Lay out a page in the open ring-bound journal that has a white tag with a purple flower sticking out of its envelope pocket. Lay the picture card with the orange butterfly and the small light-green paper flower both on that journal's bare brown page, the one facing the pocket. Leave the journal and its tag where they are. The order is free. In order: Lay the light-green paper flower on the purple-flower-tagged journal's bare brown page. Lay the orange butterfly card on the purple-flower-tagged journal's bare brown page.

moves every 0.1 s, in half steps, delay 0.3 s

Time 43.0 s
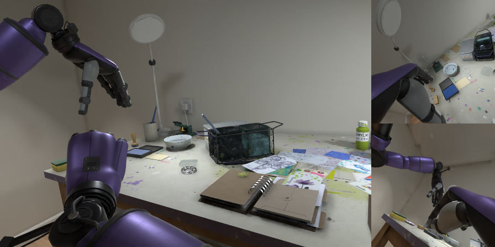C510 R427553410470540587499409542000t526568719i529592720m511578610r482575598l461573589e547558260 L422514471499600500444500417168t526518716i537318718m507317719r478316713l451319680e317512395

hold
hold
hold
hold
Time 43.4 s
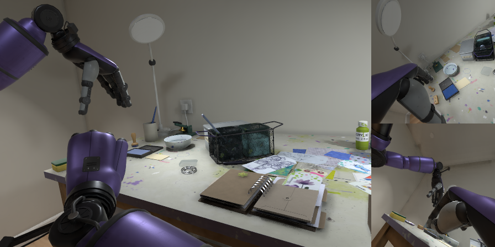C510 R427553410470540587499409542000t526568719i529592720m511578610r482575598l461573589e547558260 L422514471499600500444500417168t526518716i537318718m507317719r478316713l451319680e317512395

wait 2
R531498486500508500500e515502490
R562498474500518500500e520512469
R579498466499524501500e518520453
R583496464499528501500e510522450
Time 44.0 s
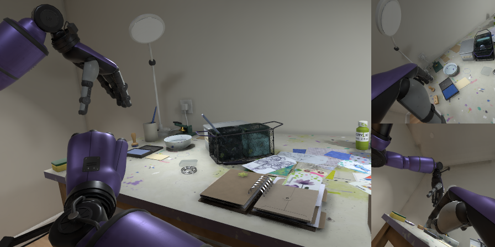C510 R427553410470540587499409542000t526568719i529592720m511578610r482575598l461573589e547558260 L422514471499600500444500417168t526518716i537318718m507317719r478316713l451319680e317512395

R585498463500530500500e507520450
R585500463501530501500e503520452
R583500467501530501500e495518456
R579500468500530500500e490516462
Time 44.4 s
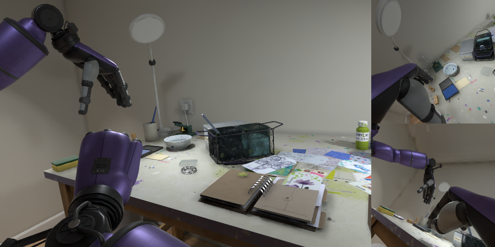C510 R444553404484542590506410543000t526568719i529592720m511578610r482575598l461573589e551562251 L422514471499600500444500417168t526518716i537318718m507317719r478316713l451319680e317512395

R580500470499532499500e487516465
R583500467501532499500e487514468
R585500468500532500500e488512469
R585502468500532500500e488512472
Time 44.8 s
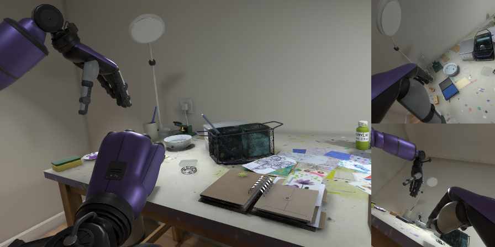C510 R463553396502542591516410541000t526568719i529592720m511578610r482575598l461573589e551566240 L423514471499600500444500417168t526518716i537318718m507317719r478316713l451319680e317512395

R586502467499532499500e487510476
R586506467499532499500e487510476
R589502470500532500500e486508483
R587504471500532500500e487506487
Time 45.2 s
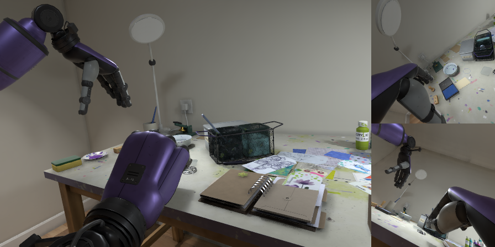C510 R486553389523543587526411537000t526568719i529592720m511578610r482575598l461573589e550569229 L422514471499600500444500417168t526518716i537318718m507317719r478316713l451319680e317512395

R578504475499530499500
R563506478500526497500
R545510483500520497500
R530514487500514500500
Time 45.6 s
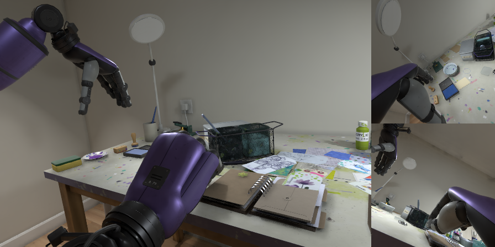C510 R503554383538544582533411532000t526568719i529592720m511578610r482575598l461573589e549570225 L423514471499600500444500417168t526518716i537318718m507317719r478316713l451319680e317512395

R514514491500510500500
R503512494
R499508499
R499502499499502499500
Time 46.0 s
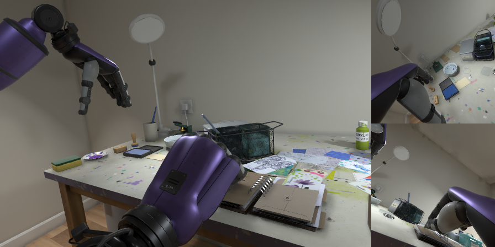C510 R515556379548544576537411528000t526568719i529592720m511578610r482575598l461573589e547571222 L423514471499600500444500417168t526518716i537318718m507317719r478316713l451319680e317512395

hold
hold
hold
hold
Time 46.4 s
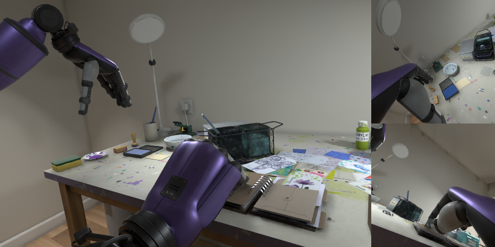C510 R516558378550544575537411527000t526568719i529592720m511578610r482575598l461573589e546572222 L423514471499600500444500417168t526518716i537318718m507317719r478316713l451319680e317512395

Rt501513496i502490497m500500501r500500501l501499501
R499496499t501503497i500504500m500497506r501496505l501500504
R499492499t500492498i498512499m500500513r500497511l502495509
R497490497t500490499i497519501m499499517l501497507
R493492487t500489500i497519500m500500506r500499505e507496507
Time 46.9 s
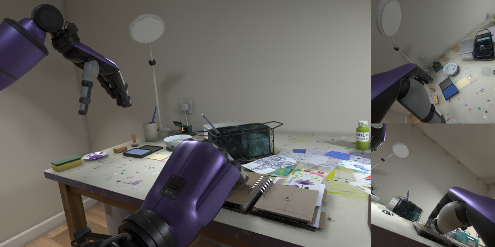C510 R516558378550544575537411527000t526567719i529592720m511578610r482575598l461573589e546572222 L422514471499600500444500417168t526518716i537318718m507317719r478316713l451319680e317512395

R487494476i499506499m500500504r500500504l500500503
R474492461m500500503
R464490448r500500504l501500503
R461482445r500500504l501500503
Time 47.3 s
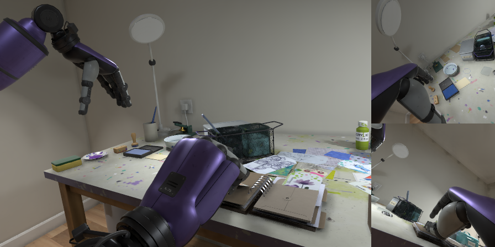C510 R515556377550544575537411527011t526556717i526610721m511577626r483571609l462569598e546572221 L422514471499600500444500417168t526518716i537318718m507317719r478316713l451319680e317512395

R464472448r500499503l501500503e489504486
R469464452l501499502e490504493
R473462459e489504494
R483476475
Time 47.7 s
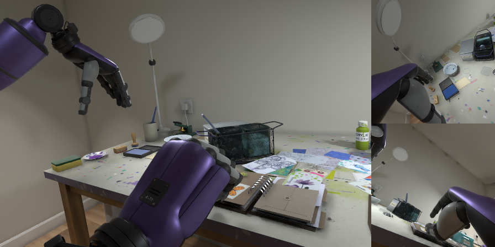C510 R509554367550544575537411528011t526555717i527608719m511577629r483571614l462569602e543573216 L422514471499600500444500417168t526518716i537318718m507317719r478316713l451319680e317512395

R493490490
hold
hold
hold
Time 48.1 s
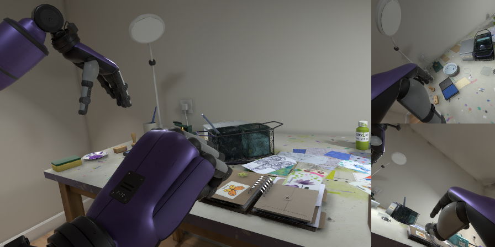C510 R503547359550544574537412528011t527555717i527608719m511577629r483570616l463568604e540574213 L422514471499600500444500417168t526518716i537318718m507317719r478316713l451319680e317512395

hold
hold
hold
hold
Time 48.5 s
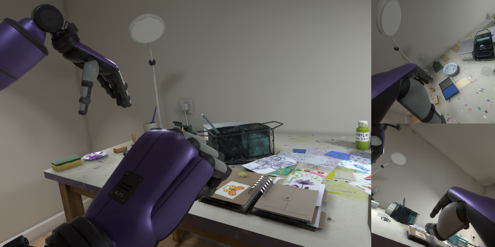C510 R503547359550544575537411527011t527555717i527608719m511577629r483570616l463568604e540574213 L422514471499600500444500417168t526518716i537318718m507317719r478316713l451319680e317512395

hold
hold
hold
hold
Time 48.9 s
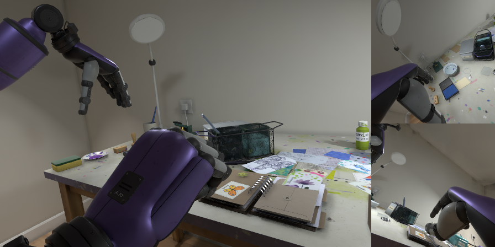C510 R503547359550544575537411527011t527555717i527608719m511577629r483570616l463568604e540574213 L422514471499600500444500417168t526518716i537318718m507317719r478316713l451319680e317512395

hold
hold
hold
hold
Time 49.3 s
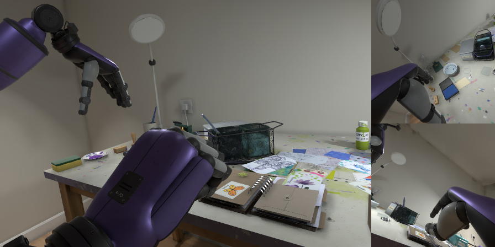C510 R503547359550544575537411527011t527555717i527608719m511577629r483570616l463568604e540574213 L422514471499600500444500417168t526518716i537318718m507317719r478316713l451319680e317512395

done
